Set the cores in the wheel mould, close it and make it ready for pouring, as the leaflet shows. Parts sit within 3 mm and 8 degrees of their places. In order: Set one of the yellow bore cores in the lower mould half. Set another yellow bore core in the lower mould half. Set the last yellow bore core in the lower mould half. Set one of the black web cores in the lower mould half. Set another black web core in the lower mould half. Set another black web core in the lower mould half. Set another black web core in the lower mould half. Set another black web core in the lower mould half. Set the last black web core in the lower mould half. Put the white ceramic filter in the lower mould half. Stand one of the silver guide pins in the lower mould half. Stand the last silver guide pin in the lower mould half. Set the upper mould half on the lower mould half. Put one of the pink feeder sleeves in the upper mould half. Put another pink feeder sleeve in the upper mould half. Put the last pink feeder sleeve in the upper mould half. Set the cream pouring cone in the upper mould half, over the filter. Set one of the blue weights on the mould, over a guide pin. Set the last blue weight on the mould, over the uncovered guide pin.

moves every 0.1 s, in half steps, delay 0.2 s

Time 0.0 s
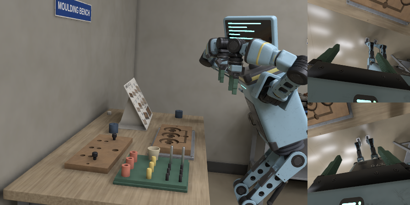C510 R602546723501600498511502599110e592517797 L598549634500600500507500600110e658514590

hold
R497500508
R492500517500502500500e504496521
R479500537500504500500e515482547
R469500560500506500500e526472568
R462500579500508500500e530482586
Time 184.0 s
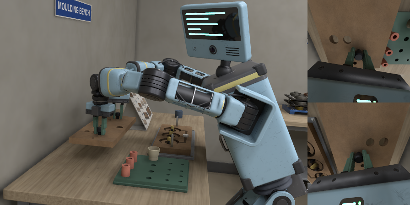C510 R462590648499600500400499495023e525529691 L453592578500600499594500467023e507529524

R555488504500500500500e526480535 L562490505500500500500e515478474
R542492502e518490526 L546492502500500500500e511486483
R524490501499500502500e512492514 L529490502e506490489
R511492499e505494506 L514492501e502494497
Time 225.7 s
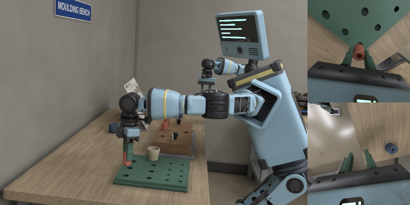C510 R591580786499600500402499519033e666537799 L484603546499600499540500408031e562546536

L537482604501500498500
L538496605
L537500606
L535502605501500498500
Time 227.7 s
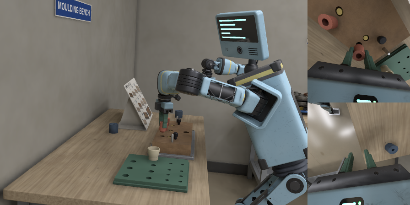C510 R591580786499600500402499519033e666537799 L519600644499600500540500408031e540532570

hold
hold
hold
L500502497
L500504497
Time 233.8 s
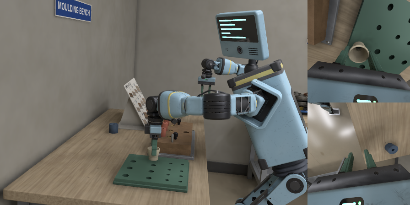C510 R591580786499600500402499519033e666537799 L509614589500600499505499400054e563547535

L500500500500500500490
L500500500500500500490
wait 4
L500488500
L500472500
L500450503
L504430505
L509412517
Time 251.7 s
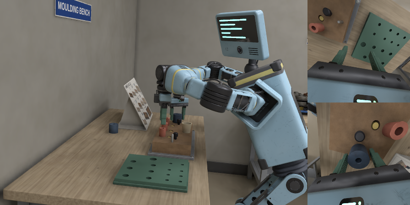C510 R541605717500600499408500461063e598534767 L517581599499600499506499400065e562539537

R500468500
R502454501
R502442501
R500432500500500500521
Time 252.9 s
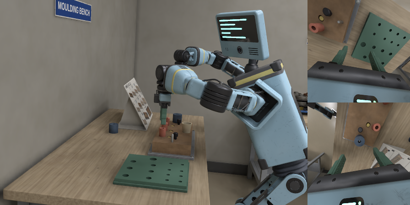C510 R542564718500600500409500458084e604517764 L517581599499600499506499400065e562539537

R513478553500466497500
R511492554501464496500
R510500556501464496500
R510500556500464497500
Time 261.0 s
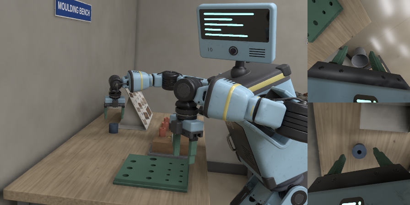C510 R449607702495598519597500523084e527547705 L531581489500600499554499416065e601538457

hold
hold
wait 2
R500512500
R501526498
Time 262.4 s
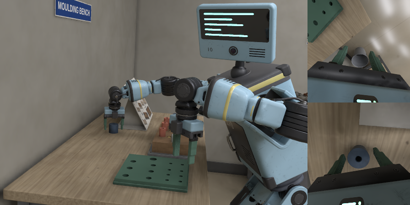C510 R449621702495598519597500523084e527555704 L531581489500600499554499416065e601538457

R500500500500500500460
R500500500500500500460
R500500500500500500460
R500500500500500500460
R500500500500500500490
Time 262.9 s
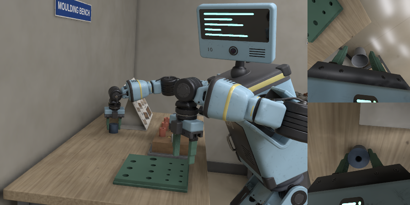C510 R449621702495598519597500523053e527555704 L531581489500600499554499416065e601538457

R500500500500500500490
R500500500501500498490
hold
hold
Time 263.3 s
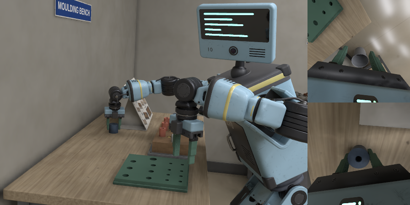C510 R449621702495598518597501523053e527555704 L531581489500600499554499416065e601538457

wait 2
R500488500
R500474500e500480500
R498442499
R500418497499500502500
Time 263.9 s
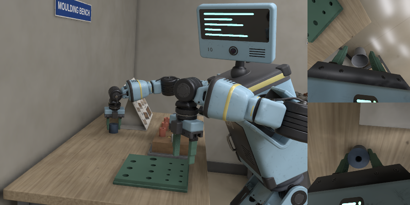C510 R449621702496598519597500523053e527555704 L531581489500600499554499416065e601539457

R502396497
R508388493
R519392479
R534404466
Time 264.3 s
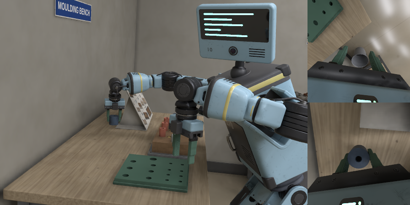C510 R449606702495598518597501523053e528547705 L531581489500600499555499416065e601539457

R552424449
R566446437
R574470426
R577484423e521482521
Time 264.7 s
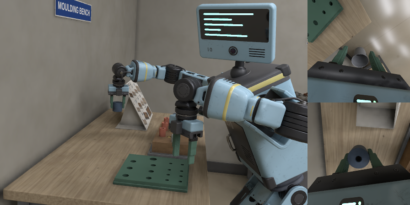C510 R456586695495598518597501523053e532538710 L531581489500600499554499416065e601539457

R580494422
R580494422
R578494421501500498500
R580496422
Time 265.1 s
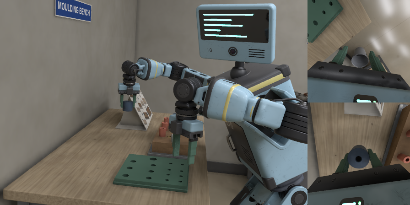C510 R472583679495598519597501523053e537534715 L531582489500600499554499416065e601539457

R580496422
R578496421
R579496420e487482477
R581496421e485480473
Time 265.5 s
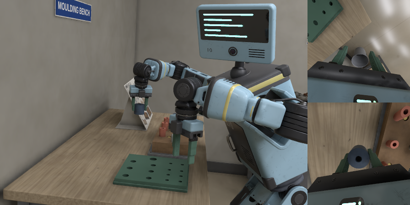C510 R489583663495598519597500523053e537533715 L531581489500600499555499416065e601539457

R578496421e479480461
R578498421e476484456
R579496420e476476449
R580498422
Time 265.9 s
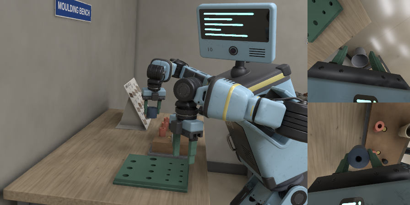C510 R506583646496598519597500523053e533530709 L531581489500600499554499416065e601538457

R577502426
R571508431
R554520446
R535528464
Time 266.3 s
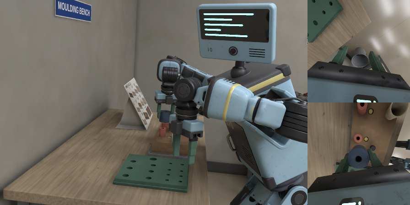C510 R522583630496598519597500523053e528525696 L531581489500600499554499416065e601539457

R518530483
R506524495e494508491
R503512500e498502499
R501500498e500498500
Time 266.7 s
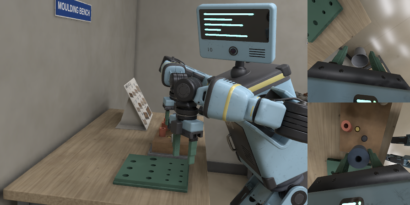C510 R530589622496598519597499523053e524526688 L531581489500600499554499416065e601539457

Re500500500
hold
hold
hold
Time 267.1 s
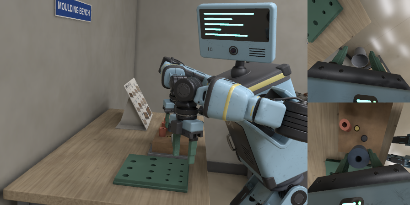C510 R531591622496598519597499523053e524527687 L531581489500600499554499416065e601538457

hold
hold
R500500500
R500504497
R500506497
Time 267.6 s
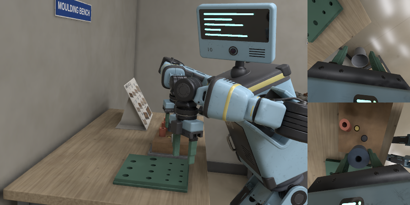C510 R531591622496598519597499523053e524527687 L531581489500600499555499416065e601539457

R500506497
R500506497
R501506498
R500506500
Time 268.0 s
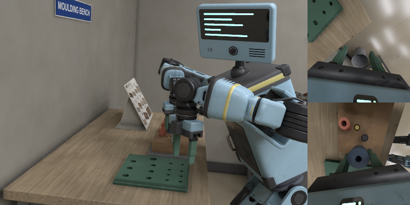C510 R530594621496598519597499523053e523528687 L531581489500600499554499416065e601539457

R500506500
R500506500
R501506498
R501506498
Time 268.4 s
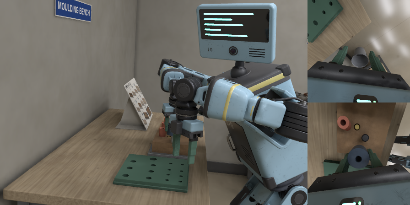C510 R530596621496598519597499523053e523530687 L531581489500600499554499416065e601539457

R500506500
R500506500
R500506500e500500497
R500508500e500500497
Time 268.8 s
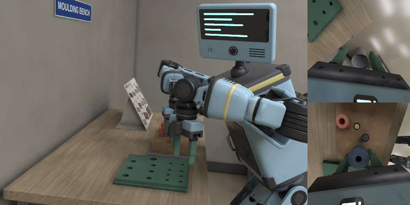C510 R530598621496598519597499523053e522531686 L531581489500600499554499416065e601539457

R500506500e500500497
R502506501e500502497
R500506500e500502497
R502508501
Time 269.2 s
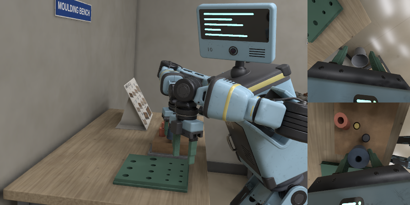C510 R530600621496598519597499523053e522532686 L531581489500600499555499416065e601538457

R501504498
R501506498
R500508500
R500506500
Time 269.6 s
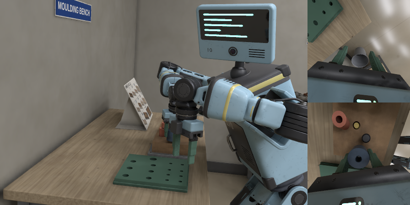C510 R530603621496598519597499523053e522533686 L531581489500600499554499416065e601539457

R500506500
R500506500
R500504500
hold
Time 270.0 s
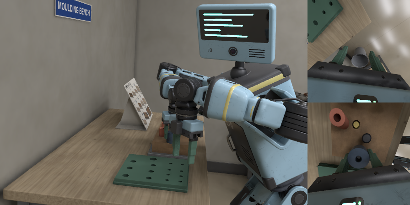C510 R530605622496598519597499523053e521535686 L531581489500600499555499416065e601539457

R500504500
hold
R500496500500500500500
hold
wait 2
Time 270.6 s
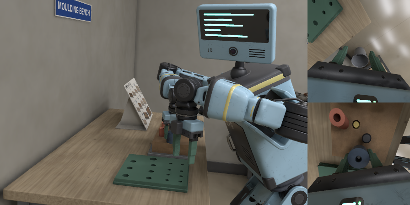C510 R530605622496598518597500523053e521535686 L531581489500600499554499416065e601539457

hold
hold
R500500500501500498514
R502500501501500498510
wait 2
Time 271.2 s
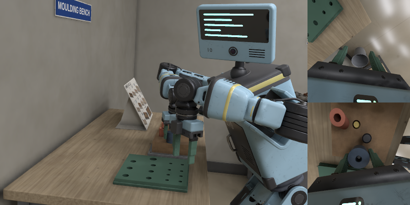C510 R530605622496598519597500523064e521535686 L531581489500600499555499416065e601539457

R500498500
R500490500
R500478500
R500464500
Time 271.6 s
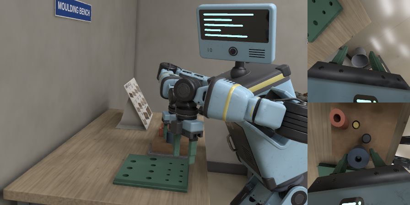C510 R530605622496598519597499523063e521535686 L531581489500600499554499416065e601539457

R498454499
R497446500
R498436503500500500511
R496422512e521458519
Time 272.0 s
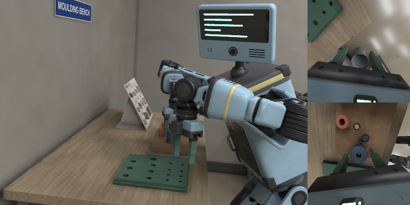C510 R530597622496598519597499523063e522531687 L531581489500600499554499416065e601539457

R489412524e528454529
R483426542
R476450557
R472478569
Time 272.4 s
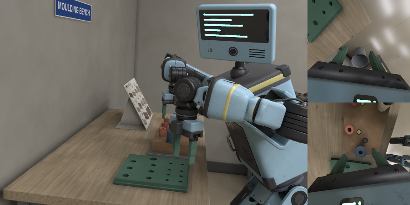C510 R528579625496598519597500523074e527523691 L531581489500600499554499416065e601539457

R471492571
R479500554
R487502533
R493502512
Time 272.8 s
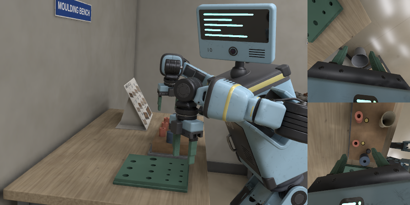C510 R522575641496598518597499523074e534525707 L531581489500600499554499416065e601539457

R498500503
hold
hold
hold
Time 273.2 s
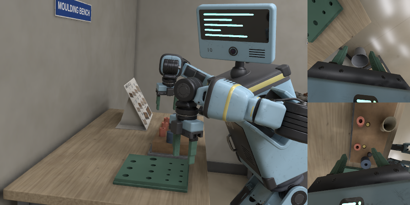C510 R521575642496598519597500523074e535526708 L531581489500600499555499416065e601539457

hold
hold
hold
hold
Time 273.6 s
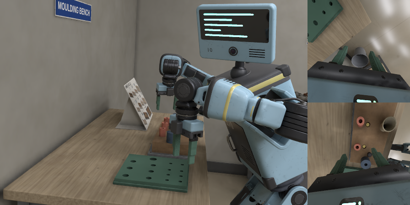C510 R521575642496598519597500523074e535526708 L531581489500600499555499416065e601539457

hold
hold
hold
hold
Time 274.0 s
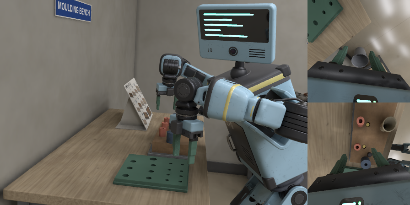C510 R521575642496598519597500523074e535526708 L531581489500600499554499416065e601539457

done
